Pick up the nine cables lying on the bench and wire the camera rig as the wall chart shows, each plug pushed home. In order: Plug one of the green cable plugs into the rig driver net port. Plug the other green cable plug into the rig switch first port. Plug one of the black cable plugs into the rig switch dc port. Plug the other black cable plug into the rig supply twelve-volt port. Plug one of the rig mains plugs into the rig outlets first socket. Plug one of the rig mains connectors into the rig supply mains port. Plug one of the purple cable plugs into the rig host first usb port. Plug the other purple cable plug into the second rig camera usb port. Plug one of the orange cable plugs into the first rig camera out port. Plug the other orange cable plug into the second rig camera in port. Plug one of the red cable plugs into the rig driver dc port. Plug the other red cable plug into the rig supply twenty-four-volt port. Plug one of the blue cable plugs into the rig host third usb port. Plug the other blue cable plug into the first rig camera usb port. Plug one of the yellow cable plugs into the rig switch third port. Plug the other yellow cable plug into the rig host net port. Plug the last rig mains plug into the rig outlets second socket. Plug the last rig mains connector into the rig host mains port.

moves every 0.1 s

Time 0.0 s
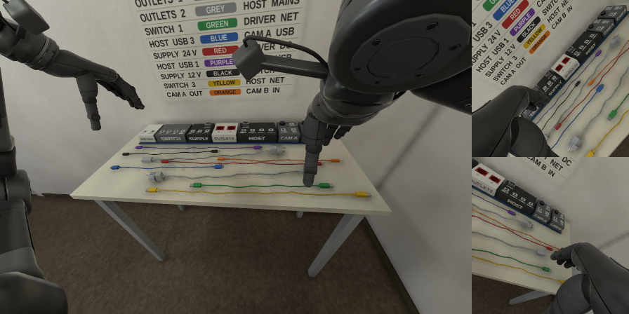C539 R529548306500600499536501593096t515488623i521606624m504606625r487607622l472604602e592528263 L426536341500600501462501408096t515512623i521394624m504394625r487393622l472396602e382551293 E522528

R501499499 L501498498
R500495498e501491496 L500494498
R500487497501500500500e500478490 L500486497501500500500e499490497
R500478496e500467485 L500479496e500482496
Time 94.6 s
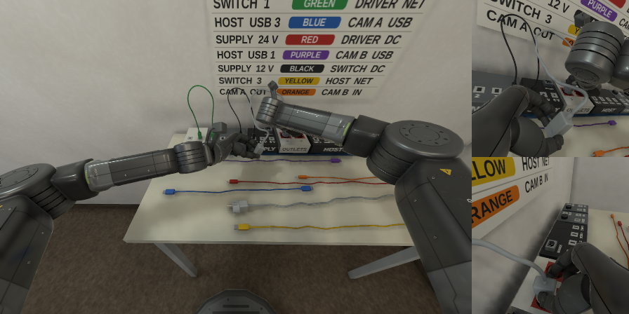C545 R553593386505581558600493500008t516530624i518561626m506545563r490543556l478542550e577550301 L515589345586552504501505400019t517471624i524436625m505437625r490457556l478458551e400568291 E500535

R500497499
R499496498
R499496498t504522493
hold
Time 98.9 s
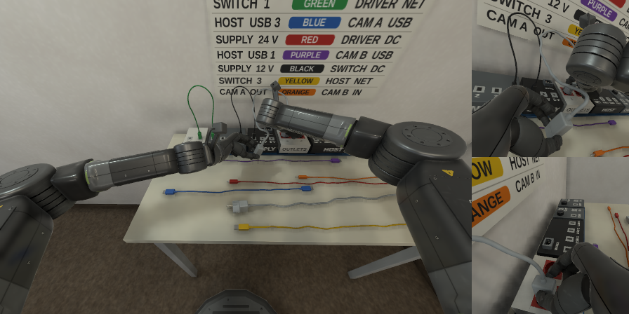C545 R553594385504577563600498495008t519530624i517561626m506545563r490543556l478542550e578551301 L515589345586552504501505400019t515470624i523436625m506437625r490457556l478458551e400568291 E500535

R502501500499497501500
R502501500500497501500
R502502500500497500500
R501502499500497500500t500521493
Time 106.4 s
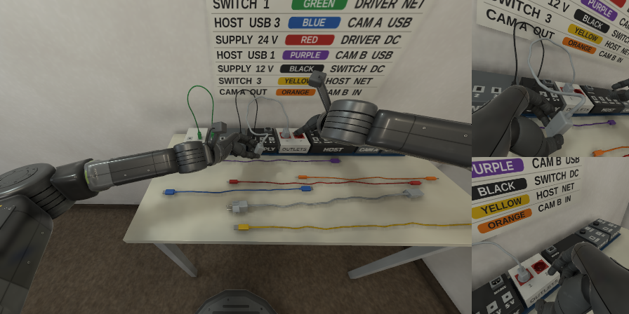C545 R553572353465576555580494559025t515519624i515575625m506544574r490540566l478539559e617541274 L515589345586552503501505400019t517470624i523435625m506437625r490457556l478458551e400568291 E500535

R501496473500479501500
R501497474500479501500
R497498480500479502500
R491500488500479503500
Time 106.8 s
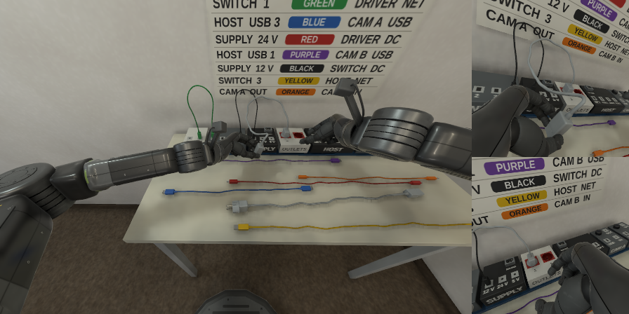C545 R553571343451576543561495579025t515519624i515575625m506544574r490540566l478539559e626545260 L515588345586552503501505400019t517470624i524435625m506437625r490457556l478458551e400568292 E500535

R486501497501480506500
R484501502501480507500
R483502504501480508500e502502495 Lt500478492
R482502504501480508500e500503500
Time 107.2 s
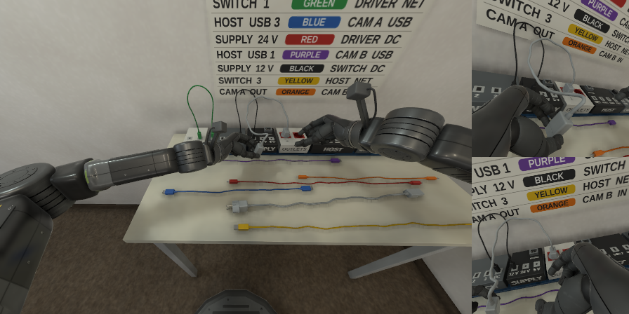C545 R547572343435571528538498593025t515519624i515575625m506544574r490540566l478539559e629547256 L515589345586552503501505400019t516470624i524435625m506437625r490457556l478458551e400568291 E500535

R481503503501481508500e499502503 Le500497501
R480504503501481508500
R480502503502481508500
R481504503501482507500
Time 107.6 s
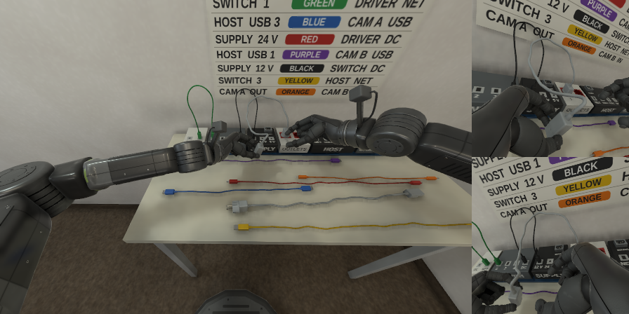C545 R539573344423563510513499599025t515519624i515575625m506544574r490540566l478539559e628548258 L515588345586552503501505400019t515470624i524436625m506437625r490457556l478458551e400567292 E500535

R479508503501487505500
R475511502501492503500
R476513500501496502500
R482510499
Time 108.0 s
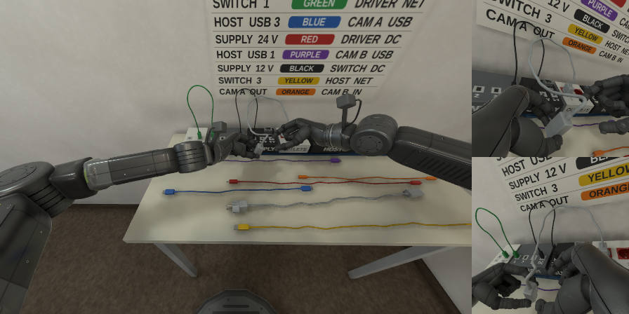C545 R530577345419558500499498600025t515519624i515575625m506544574r490540566l478539559e625550264 L515588345586552503501505400019t515470624i524436625m506437625r490457556l478458551e400567291 E500535

R490506499
hold
R499499499 Lm500511495
hold
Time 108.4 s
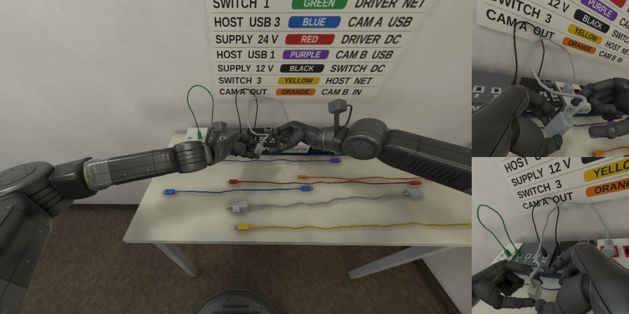C545 R528579345419558500499498600025t515519624i515575625m506544574r490540566l478539559e624551266 L515588345586552503501505400019t515470624i524436625m506437625r490457556l478458551e400567291 E500535

hold
R496499499500500499500
R492500500501500498500
R487501500502500497500
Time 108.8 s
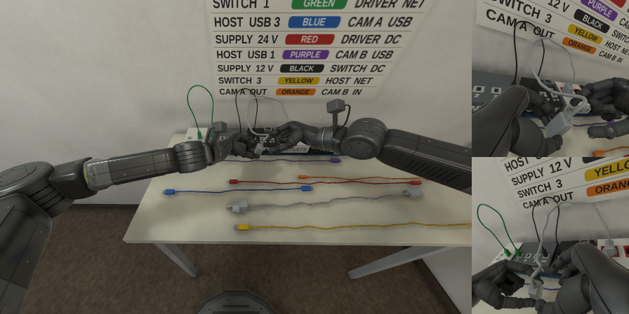C545 R527579345419559501499498600025t515519624i515575625m506544574r490540566l478539559e623551266 L515588345586552503501505400019t515470624i524436625m506437625r490457556l478458551e400567292 E500535

R485503499502500497500
R485504499
R487505498500500499500e492499510
R490505499500500499500
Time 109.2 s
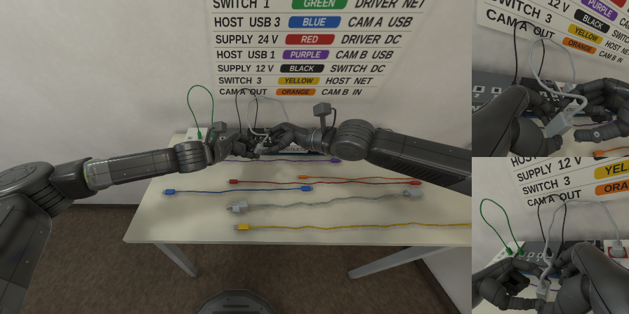C545 R521581345421561501499497600025t515519624i515575625m506544574r490540566l478539559e621551270 L515589345586552503501505400019t515470624i524436625m506437625r490457556l478458551e400567291 E500535

R494503499
R496502499
hold
hold
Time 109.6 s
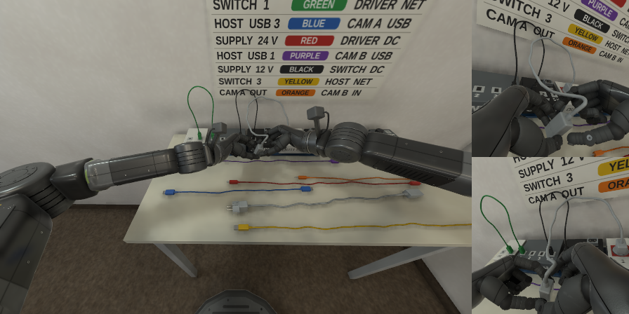C544 R520583345421562501499496600025t515519624i515575625m506544574r490540566l478539559e620551272 L515589345586552503501505400019t515470624i524436625m506437625r490457556l478458551e400567292 E500535

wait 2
Rt500503500i500497500
Rt500505500i500495500
Ri500495500
Rt500504500i500494500
Rt500504500i500494500 Li499510497
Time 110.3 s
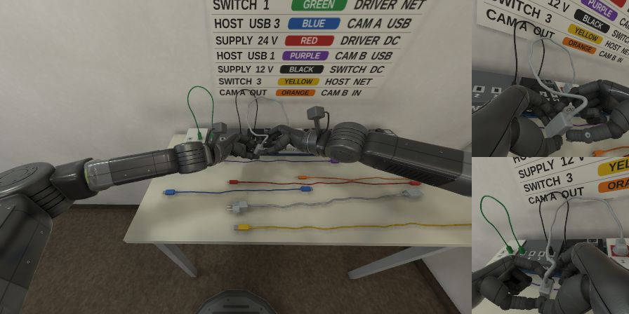C544 R520583345421562501499496600018t515523624i515570626m506544574r490540566l478539559e620551272 L515589345586552503501505400019t515470624i524436625m506437625r490457556l478458551e400567292 E500535

Rt500504500i500494500
Rt500504500i500494500
Rt500504500i501493500
Rt500499500i501493500
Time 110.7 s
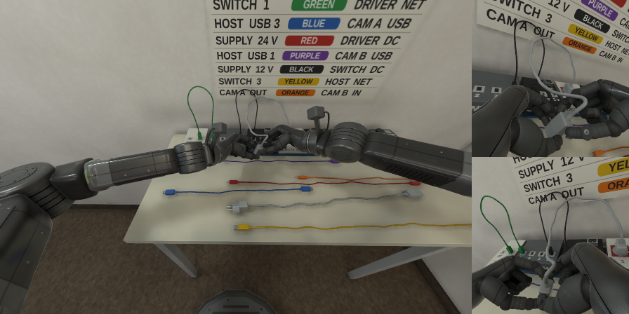C544 R520583345421562502499496600012t515527625i515565626m506544574r490540566l478539559e620551272 L515589345586552503501505400019t515470624i524436625m506437625r490457556l478458551e400567292 E500535

Rt500501500i500496499
Rt501513496i502486495m500500498r500500499l500500499
Rt502527491i504476489m500500497r500500497l501500497
Rt504534486i506469485
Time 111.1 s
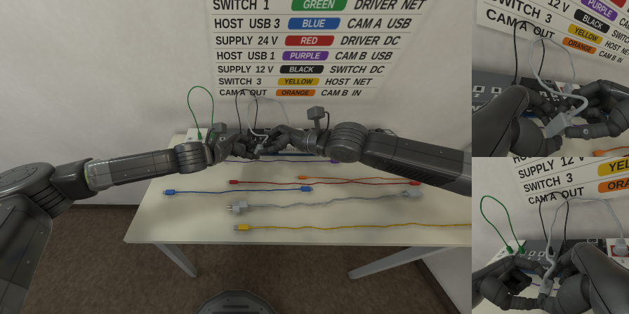C544 R520583345421562501499496600010t515528624i516562625m506544573r490540565l478539558e620551272 L515589345586552503501505400019t515470624i524436625m506437625r490457556l478458551e400567292 E500535

Rm500500497r500500497
Rm500500497r500500497l501501497
Rt503532487m500500497
Rt503531488m500500497r500500497
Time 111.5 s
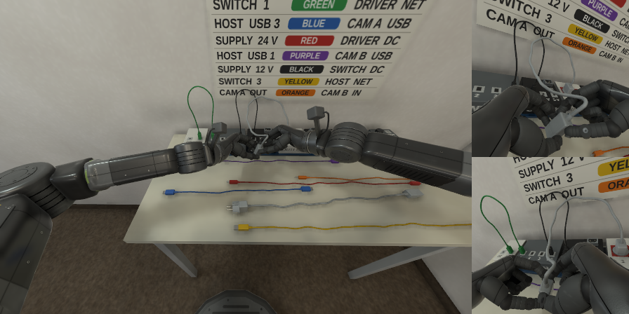C544 R520583345421562501499496600009t515529624i515562625m507544569r490540561l479540554e620551272 L515589345586552503501505400019t515470624i524436625m506437625r490457556l478458551e400567292 E500535

Rm500500497r500501497l500500498
hold
Rt504532487m500500497r500501498l500500498
R499499498
hold
Rm500501498r500501499l500501499
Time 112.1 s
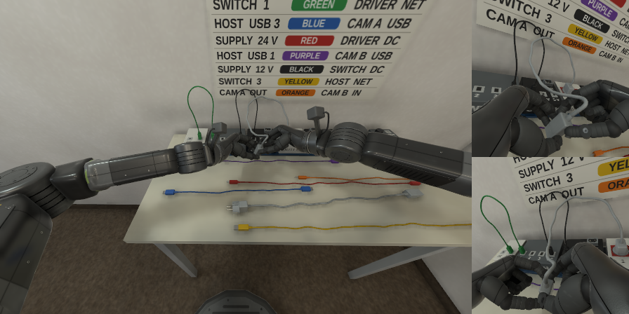C544 R520583345421562502499496600010t515529624i515562625m507545564r490541557l479540552e620551272 L515589345586552503501505400019t515471624i524436625m506437625r490457556l478458551e400567292 E500535

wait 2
Rr499501499l500501499 Lt501488497i499505499m500506498
Lt500499500i500501500m500501500
Lt500501500i500499500m500499500
R499499499 Lt500501500i500498500m500498500
Lt500501500i500497500m500497500
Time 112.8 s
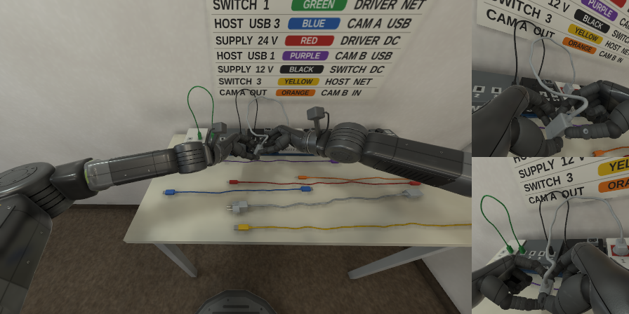C544 R520583345421562501499496600010t515528624i515562625m507545563r490542556l478542551e620551272 L515589345586552503501505400023t514473625i524435625m506435625r490457556l478458551e400567292 E500535

Lt500502500i500497500m500497500
Lt500508499i500492500m500492500r500502503l500501503
Lt501511499i500490500m500489500r500503504
Lt501508500r500502506l501502506
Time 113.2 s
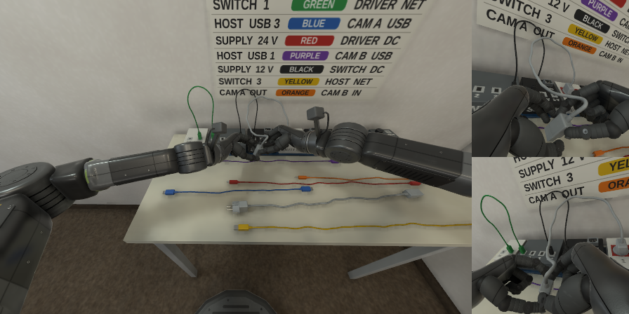C544 R520583345421562501499496600010t515528624i515562625m507545563r490542556l478542551e620551272 L515589345586552503501505400038t515480624i524427625m506428625r490459559l478459553e400567292 E500535

Lr500500504l500501503
Lr500500503
Li500499500r500500502l500500502
Lr500500502
Lr500500502
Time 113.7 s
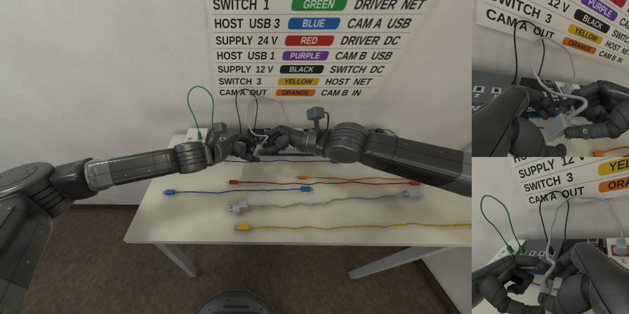C544 R520583345421562501499496600010t515528624i515562625m507545563r490542556l478542551e620551272 L515589345586552503501505400046t515484625i524423625m506423626r490459564l478460558e400567292 E500535

L496497499r500500502l500500502
L492494498
L487491498l501500501
L482488497
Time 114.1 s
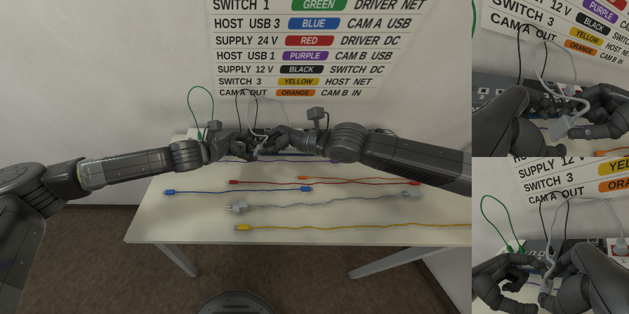C544 R520583345421562501499496600010t515528624i515562625m507545563r490542556l478542551e620551272 L512587345586552503501505400046t515484625i524423625m506423626r490460566l479460559e398566290 E500535

L477486493
L473484487
L470483480
L468482476l500501501e470485475
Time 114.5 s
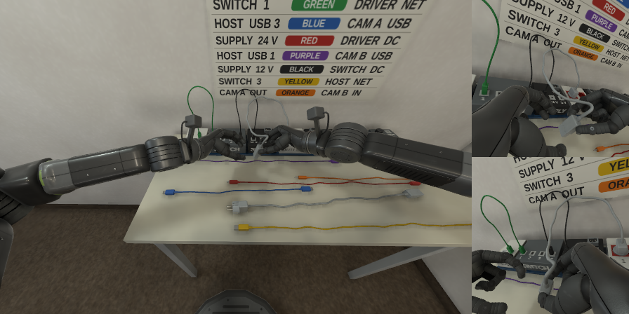C544 R520583345421561501499496600010t515528624i515562625m507545563r490542556l478542551e620551272 L501581340586551504501505400046t515484625i524423625m506423626r490460566l479460559e389562284 E500535

L471485476e473486475
L478488481e480489480
L487492487e488494487
Le495497494
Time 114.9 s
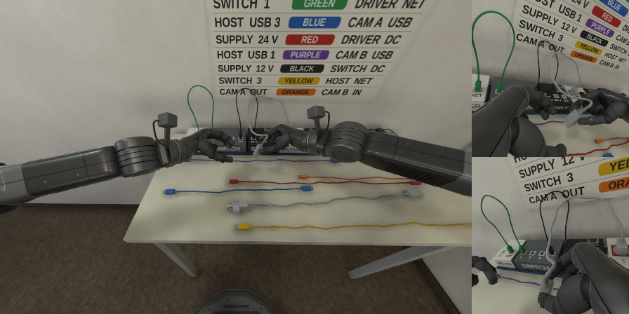C545 R520582345421562501499496600010t515528624i515562625m507545563r490542556l478542551e620551272 L494577333586551504501505400046t515484625i524423625m506423626r490460566l479461560e380557276 E500535

hold
hold
L500500499
hold
hold
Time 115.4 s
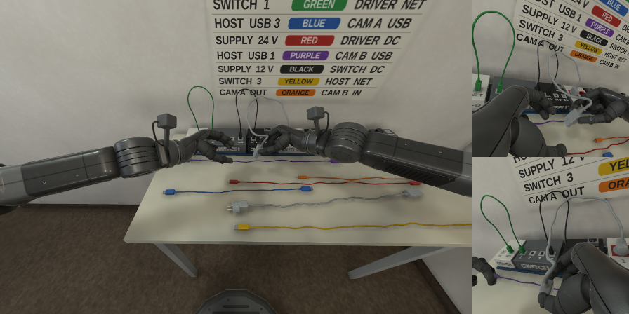C544 R520583345421562501499496600010t515528624i515562625m507545563r490542556l478542551e620551272 L494577333586552503501505400046t515484625i524423625m506423626r490460566l479461560e380557276 E500535

R501498500499503500500 L499499500
R502497502499507499500 L498500501500500501500
R503495505498512498500 L496501503500500502500
R504493508497516498500 L494501504500500503500
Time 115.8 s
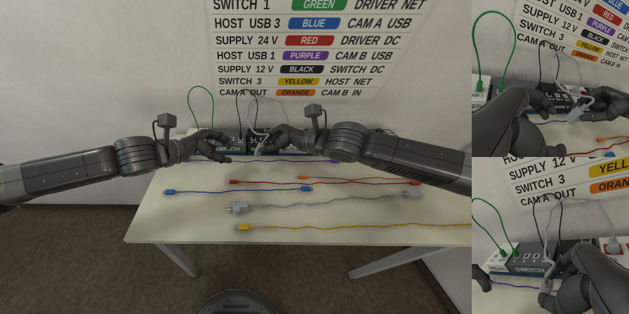C544 R521582347423563509510498600010t515528624i515562625m507545563r490542556l478542551e620552272 L493578334585553503501505400046t515484625i524423625m506423625r490460566l479461560e380557276 E500535

R506492510497519498500 L493501506500500503500
R507492510497521498500 L493501506500500503500
R508491511497521498500e490494512 L494501506499500503500
R507490511497521498500e488492514 L493501506499500503500
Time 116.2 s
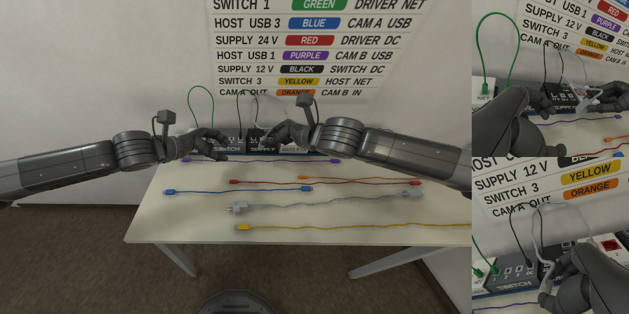C544 R524579352429565526536502593010t515528624i515562625m507545563r490542556l478542551e617551276 L490579337583556503501504400046t515484625i524423625m506423625r490460566l479461560e380554275 E500535

R507491511497520498500e484490516 L494500505500500503500
R506492510497520497500 L494500505500500503500
R506492511497520497500 L494500505500500503500
R505493511497521497500 L493501506499500504500
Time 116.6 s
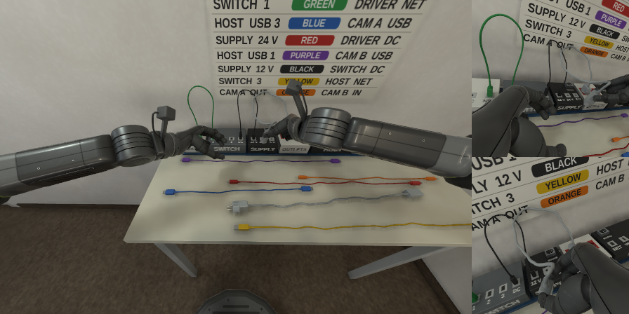C544 R527576357440569541560504580010t515528624i515562625m507545563r490542556l478542551e611548282 L488580339580560503501503400046t515484625i524423625m506423626r490460566l479461560e380552275 E500535

R505492512497521498500 L492501505
R505492512496521498500 L492500505500500503500
R506492512496520498500e475487517 L493501505500500503500
R505492511497520497500 L494502505500501504500
